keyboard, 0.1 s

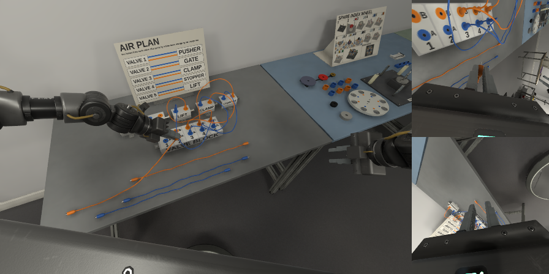R 399 501 296, -22 87 45, -7 45 -89, 22. L -118 579 429, 66 72 20, 75 -64 -17, 11. Base. Camera 749, 0 81 59, 100 0 0

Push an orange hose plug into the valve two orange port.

L> a4 r4 w12 k7 q7 l2 x11
